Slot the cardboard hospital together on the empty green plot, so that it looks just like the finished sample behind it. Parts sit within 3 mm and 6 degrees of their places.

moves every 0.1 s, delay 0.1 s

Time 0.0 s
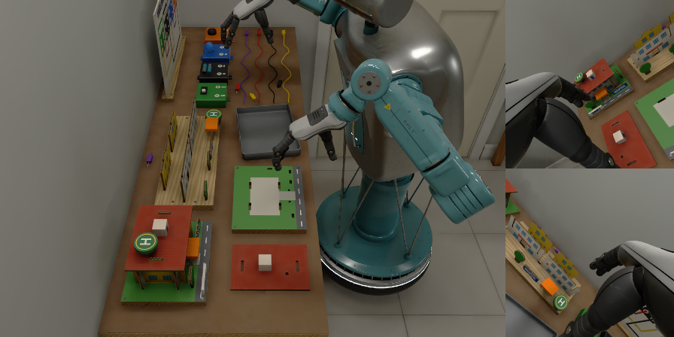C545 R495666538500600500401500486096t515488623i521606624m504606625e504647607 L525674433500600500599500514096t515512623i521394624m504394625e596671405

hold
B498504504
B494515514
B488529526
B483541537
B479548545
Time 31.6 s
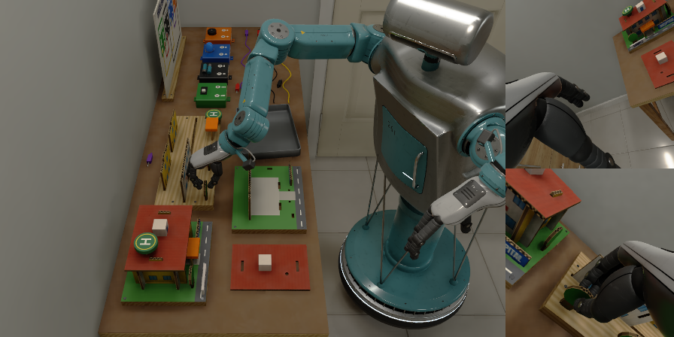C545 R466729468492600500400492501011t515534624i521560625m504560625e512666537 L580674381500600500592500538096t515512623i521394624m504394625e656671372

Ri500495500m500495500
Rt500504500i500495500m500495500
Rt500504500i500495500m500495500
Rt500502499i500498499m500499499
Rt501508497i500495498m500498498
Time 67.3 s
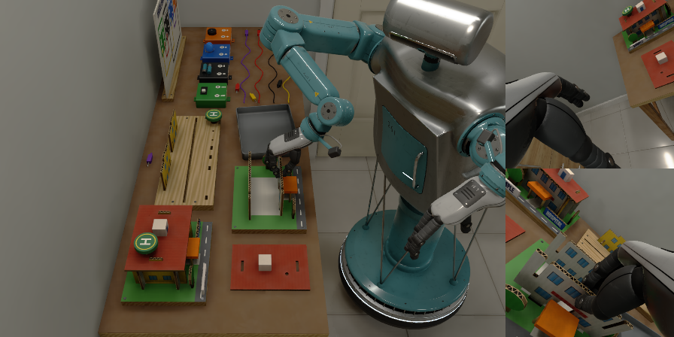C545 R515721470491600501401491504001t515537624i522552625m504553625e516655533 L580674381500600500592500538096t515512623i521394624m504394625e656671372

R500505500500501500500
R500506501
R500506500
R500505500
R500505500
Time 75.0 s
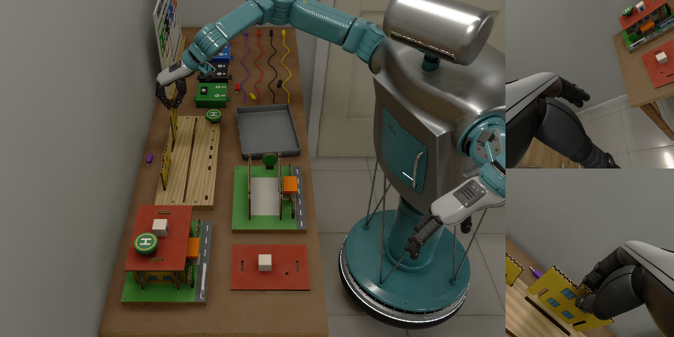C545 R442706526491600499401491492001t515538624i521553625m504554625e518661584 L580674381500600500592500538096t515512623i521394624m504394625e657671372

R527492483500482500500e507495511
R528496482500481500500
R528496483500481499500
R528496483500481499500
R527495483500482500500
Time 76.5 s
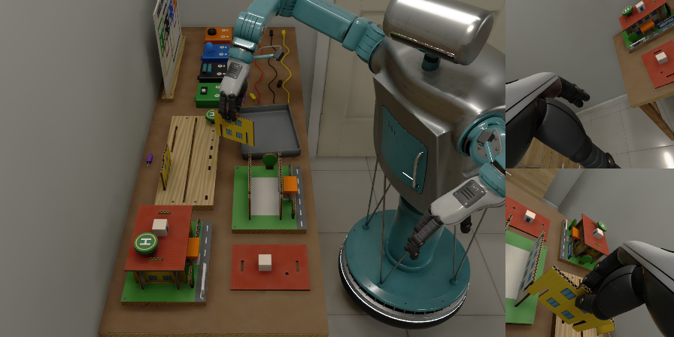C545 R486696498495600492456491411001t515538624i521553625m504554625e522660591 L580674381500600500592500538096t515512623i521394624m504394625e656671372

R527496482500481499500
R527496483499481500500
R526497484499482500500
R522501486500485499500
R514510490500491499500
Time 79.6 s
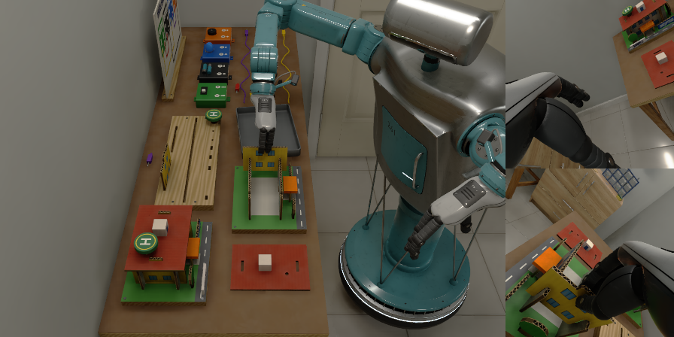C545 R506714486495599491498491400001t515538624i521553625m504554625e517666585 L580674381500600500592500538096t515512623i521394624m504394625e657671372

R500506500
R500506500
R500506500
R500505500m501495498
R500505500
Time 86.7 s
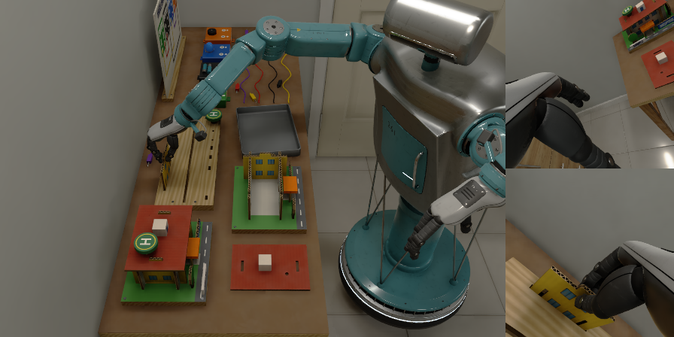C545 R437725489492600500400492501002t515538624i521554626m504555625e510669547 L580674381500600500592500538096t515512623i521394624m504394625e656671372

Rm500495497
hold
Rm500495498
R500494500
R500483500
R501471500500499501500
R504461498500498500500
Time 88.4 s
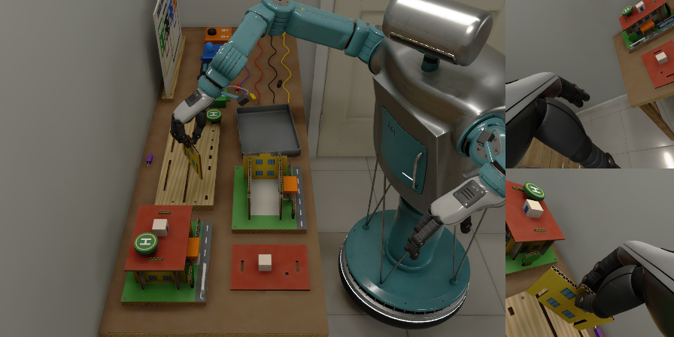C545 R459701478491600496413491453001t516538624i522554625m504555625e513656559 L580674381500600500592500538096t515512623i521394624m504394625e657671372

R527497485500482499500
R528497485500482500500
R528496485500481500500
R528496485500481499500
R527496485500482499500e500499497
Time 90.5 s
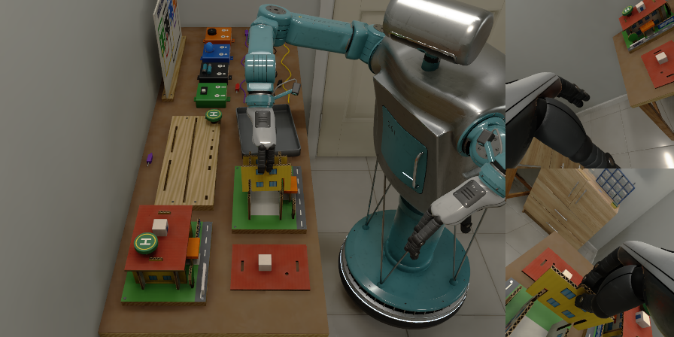C545 R505698453499600491498491400001t516538624i522554625m504555625e511662552 L580674381500600500592500538096t515512623i521394624m504394625e656671372

R500509500
R501514500
R500518500
R500519500
R500517500t503516494
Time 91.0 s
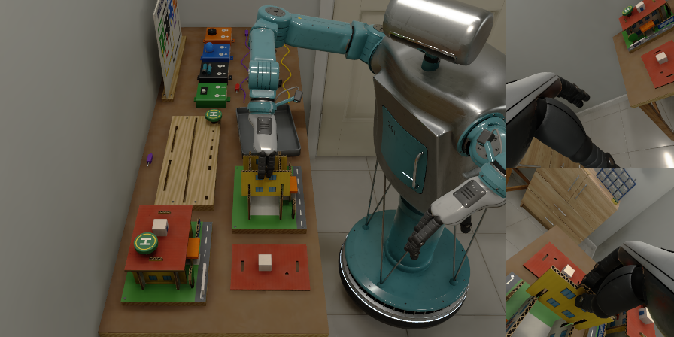C545 R505704453497600492497492400001t516538624i522554625m504555625e511664553 L580674381500600500592500538096t515512623i521394624m504394625e656671372

R500514500
R500509500
hold
hold
hold
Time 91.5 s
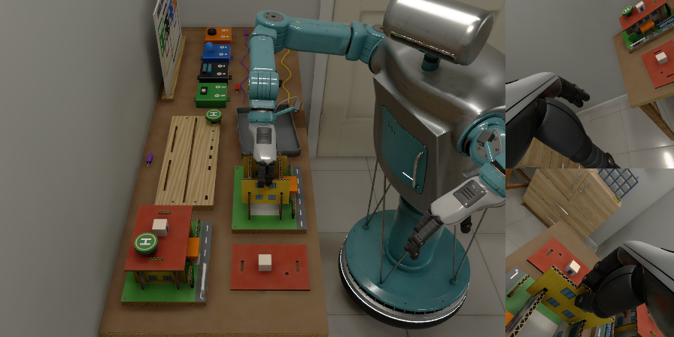C545 R505710453497600492497492400001t516538624i522554625m504555625e510667553 L580674381500600500592500538096t515512623i521394624m504394625e656671372

hold
R500501500500499500500
R500502500
R500504500
R500506500
R500506500
R500506500
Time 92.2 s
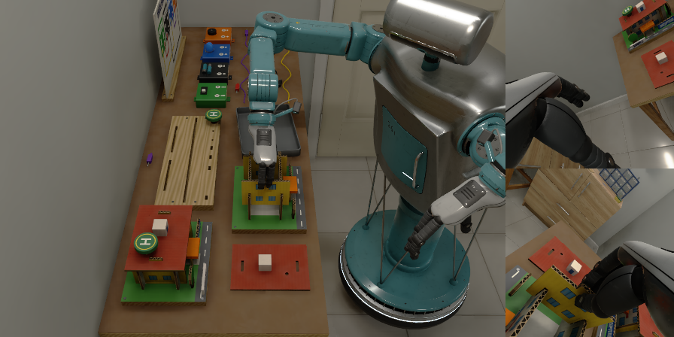C545 R505712453497600492498492400001t516538624i522554625m504555625e510668553 L580674381500600500592500538096t515512623i521394624m504394625e656671372

R500506500
R500506500
R500505500
R500505500
R500506500
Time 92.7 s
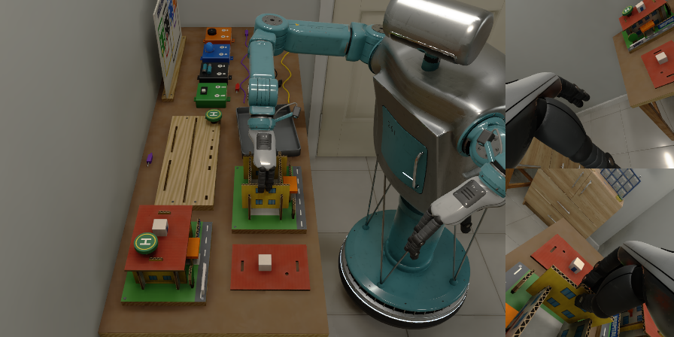C545 R505715453497600492498492400001t516538624i522554625m504555625e510669553 L580674381500600500592500538096t515512623i521394624m504394625e656671372

R500506500
R500506500e500499500
R500506500
R500505500
R500506500
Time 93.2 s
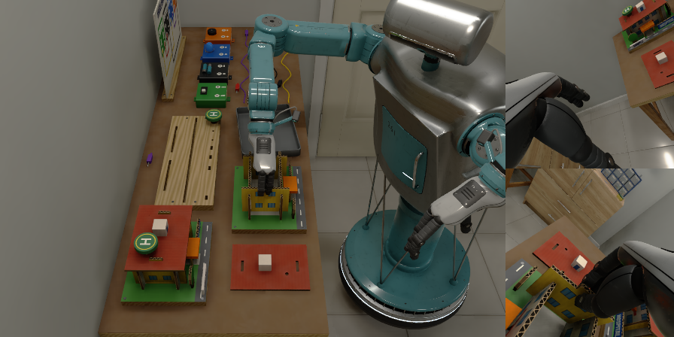C545 R505718453497600492497492400001t516538624i522554625m504555625e510670553 L580674381500600500592500538096t515512623i521394624m504394625e657671372

R500506500
R500506500
R501505500
R500504500
R500503500
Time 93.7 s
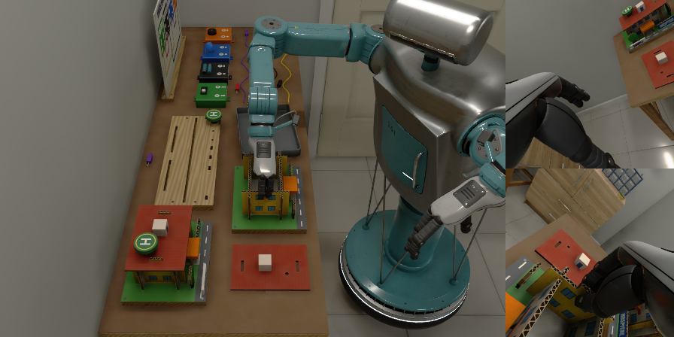C545 R505721453497600492498492400001t516538624i522554625m504555625e510672553 L580674381500600500592500538096t515512623i521394624m504394625e657671372

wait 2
Rt501508498i499494498m500497499
R500500500t500499500i500499500m500499500
Ri500501500m500501500
Rt500499500i500502500m500502500
Rt500499500i500502500m500503500
Rt500498500i500503500m500503500
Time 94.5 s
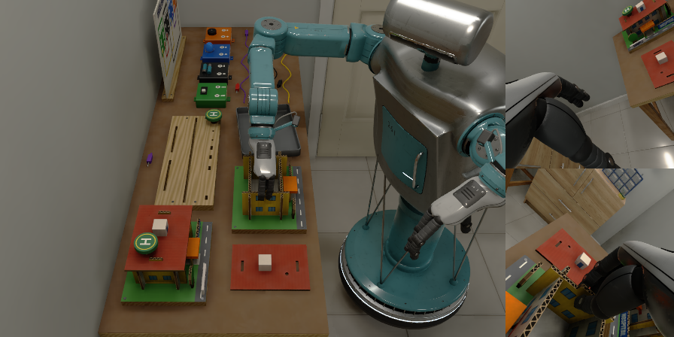C545 R505722453497600492498492400005t516536625i522556626m504556626e510672553 L580674381500600500592500538096t515512623i521394624m504394625e657671372

Rt500491500i500509500m500508500
R500499500t500499500i500502500m500501500
R500492500t500496500i499505500m500504500
R500483499t500493500i499508500m500508500
R499476491t499486500i500514500m500513500
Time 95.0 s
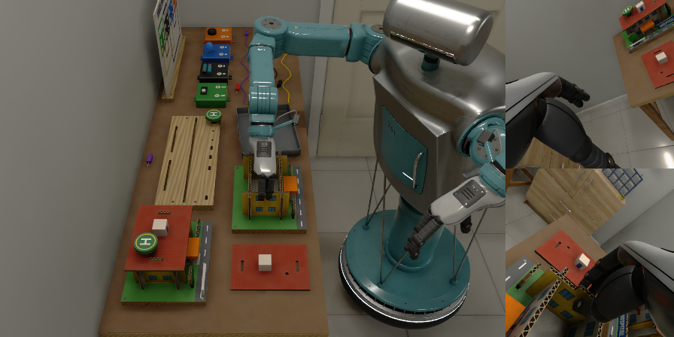C545 R505719453497600492498492400016t516531625i521562626m504562626e510671553 L580674381500600500592500538096t515512623i521394624m504394625e657671372

R499474480501500500500t500485500i500515500m500514500
R499484467502500499500t500490500m500510500
R499497456503499499500e508497451
R498506451503499499500e512502444
R498507450503500499500e518505443
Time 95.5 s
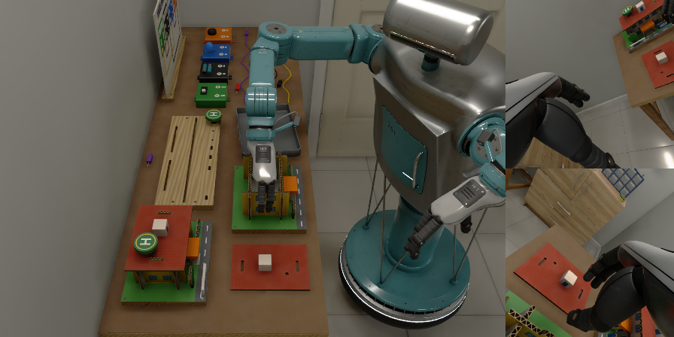C545 R505712437498600496498496400048t515516625i521578626m504578626e512668538 L580674381500600500592500538096t515512623i521394624m504394625e657671372

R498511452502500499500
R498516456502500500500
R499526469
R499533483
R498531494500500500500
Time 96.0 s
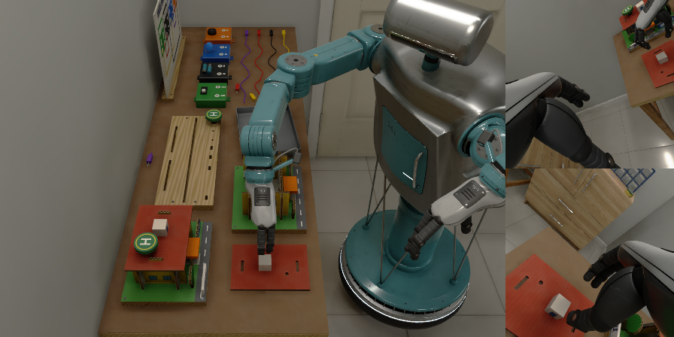C545 R504721416500600500499500400048t515515625i521579626m504578626e524674510 L580674381500600500592500538096t515512623i521394624m504394625e657671372

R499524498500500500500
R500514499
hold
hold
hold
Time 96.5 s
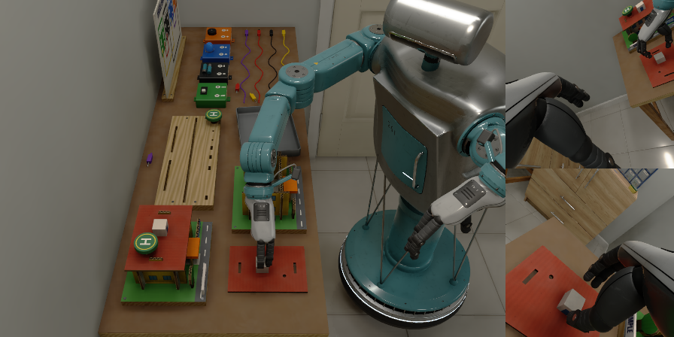C545 R504730415500600500499500400048t515515625i521579626m504578626e526680507 L580674381500600500592500538096t515512623i521394624m504394625e657671372

hold
hold
R500490501
R500479500
R500467500
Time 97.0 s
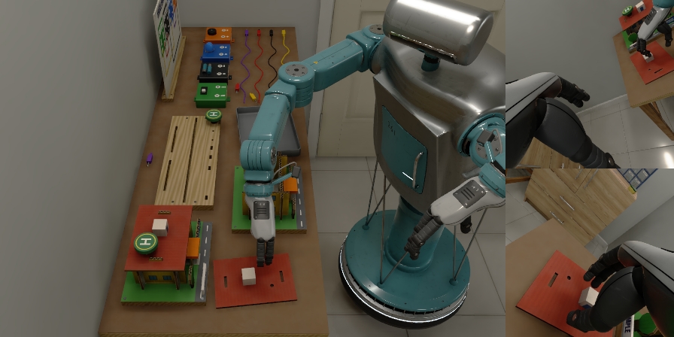C545 R504727416500600500499500400048t515515625i521579626m504578626e525679507 L580674381500600500592500538096t515512623i521394624m504394625e657671372

R500459500e503475498
R500455500
R500458500
R501468500
R500478500
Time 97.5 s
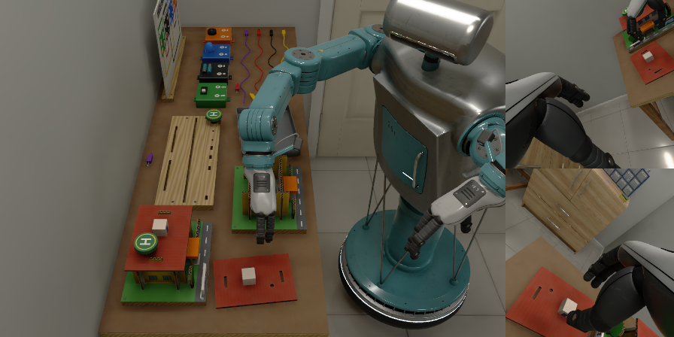C545 R504706416500600500499500400048t515515625i521579626m504578626e527668506 L580674381500600500592500538096t515512623i521394624m504394625e657671372

R500488500
hold
hold
hold
B500502505
B501506519
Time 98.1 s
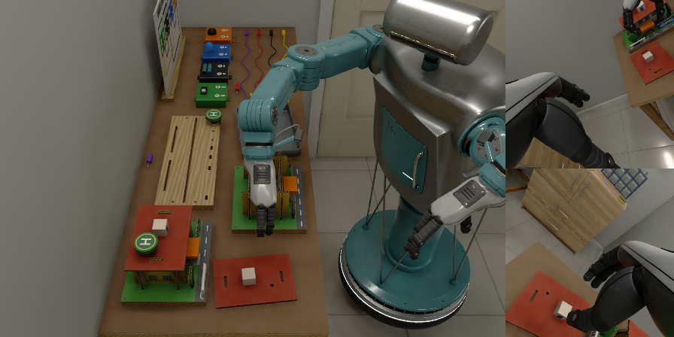C545 R504702416500600500499500400048t515515625i521579626m504578626e529665505 L580674381500600500592500538096t515512623i521394624m504394625e657671372

B502510534
B502512541
B502510534
B501505518
hold
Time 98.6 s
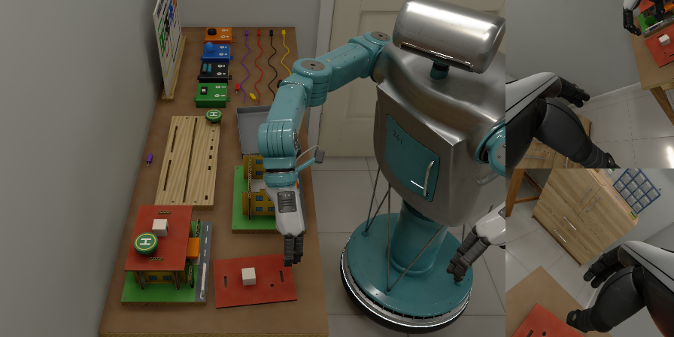C545 R517702396500600500510500401048t515515625i521579626m504578626e532665488 L596674370500600500588500548096t515512623i521394624m504394625e673671370

hold
hold
hold
hold
hold
R495507504
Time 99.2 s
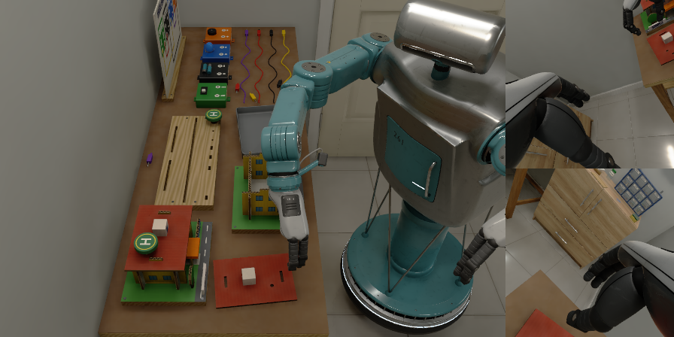C545 R518702395500600500511500401048t515515625i521579626m504578626e532665487 L597674370500600500587500549096t515512623i521394624m504394625e674671370

R490515508500501500500
R483524512500502500500
R479531515500503500500
R476535518500503500500
R475536519500503500500
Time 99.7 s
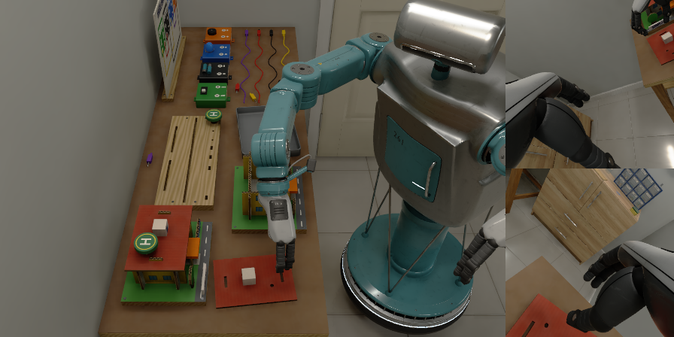C545 R511711400500600500508500400048t515515625i521579626m504578626e525670493 L597674370500600500587500549096t515512623i521394624m504394625e674671370

R476534518500503500500
R479531516500503500500e490514514
R483524513e493510510
R489517509500501500500
R495509504
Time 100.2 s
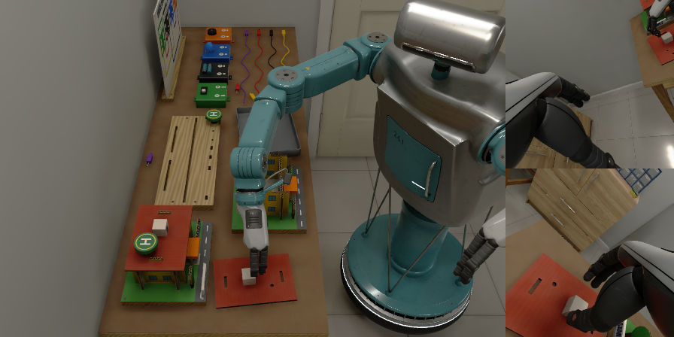C545 R499728409500600500503500400048t515515625i521579626m504578626e518679501 L597674370500600500587500549096t515512623i521394624m504394625e674671370

hold
hold
R495499496501498500500
R491499492500496500500
R492500490500495500500
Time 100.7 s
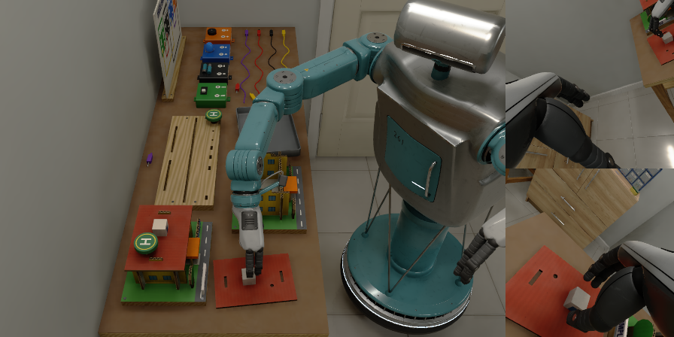C545 R497730410500600500504500400048t515515625i521579626m504578626e519680500 L597674370500600500587500549096t515512623i521394624m504394625e674671370

R494500493500495500500
R497500496
hold
hold
hold
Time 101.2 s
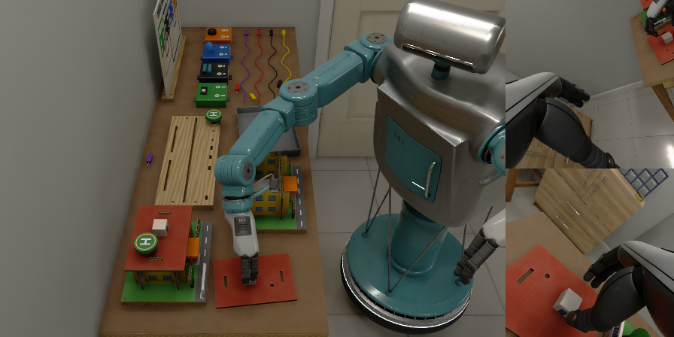C545 R494730406500600500510500400048t515515625i521579626m504578626e526681491 L597674370500600500587500549096t515512623i521394624m504394625e674671370

R499507500
R499514500
R500518500
R500518500
R500517500
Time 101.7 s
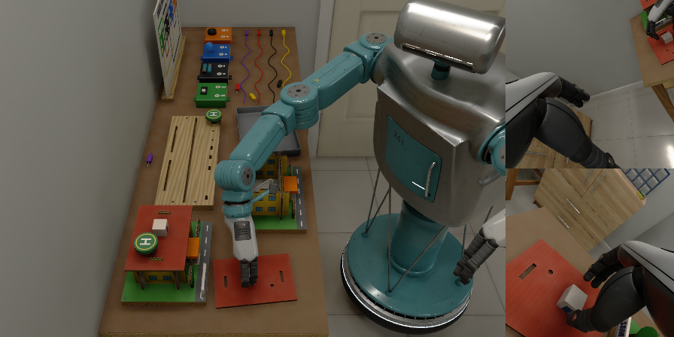C545 R494735407500600500510500400048t515515625i521579626m504578626e527684490 L597674370500600500587500549096t515512623i521394624m504394625e674671370

R501514500
R500508500
hold
hold
hold
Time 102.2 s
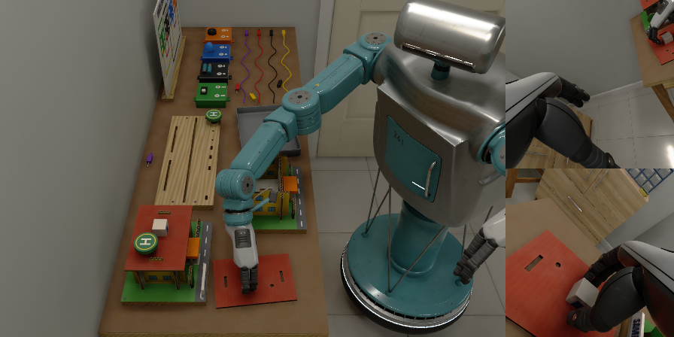C545 R494741407500600500510500400048t515515625i521579626m504578626e528687489 L597674370500600500587500549096t515512623i521394624m504394625e674671370

Rt500505500i500496500m500496500
Rt500507500i500494500m500494500
Rt500507500i500494500
Rt500505500i500493500m500494500
Rt500505500i500493500m500494500
Rt500505500i500493500m500494500
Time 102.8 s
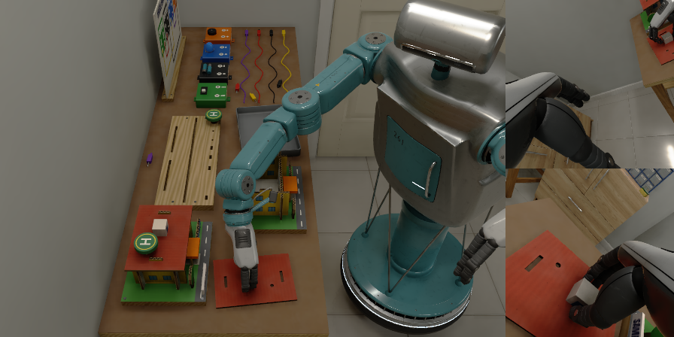C545 R494741407500600500510500400034t515523625i521572626m504572626e528687489 L597674370500600500587500549096t515512623i521394624m504394625e674671370

Rt500505500i500493500m500494500
Rt500500499i500498499m500494499
Rt500507498i500495498m500498499
Rt501514496i500492497m500498498
Rt501520495i499490497m500497498
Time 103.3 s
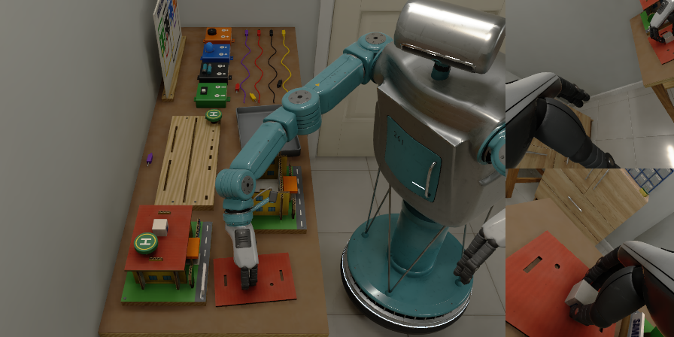C545 R494741407500600500510500400027t515524625i521566625m504565626e528687489 L597674370500600500587500549096t515512623i521394624m504394625e674671370

Rt501518495
Rt501517496m500495498
Ri500489497
Rt502516496
R500498500
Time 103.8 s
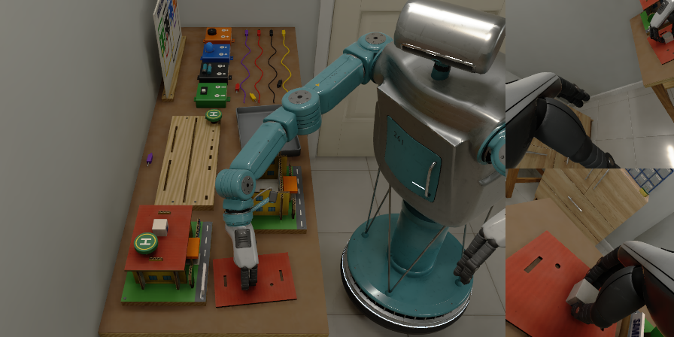C545 R494741407500600500510500400025t515526624i521566625m504566625e528687489 L597674370500600500587500549096t515512623i521394624m504394625e674671370

R500488500
R500477500
R500466500
R500458499500499500500
R500455500
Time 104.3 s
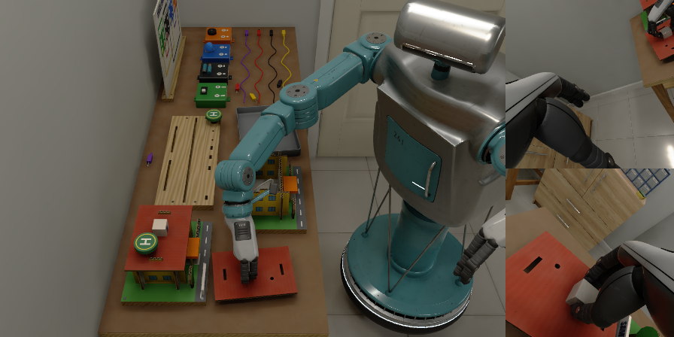C545 R494732406500600500510500400025t515526624i521566625m504566625e526682491 L597674370500600500587500549096t515512623i521394624m504394625e674671370

R501455500500500500500
R500454502500502500500
R501455505500504500500
R501466511500508500500e480479526
R502478515500511500500
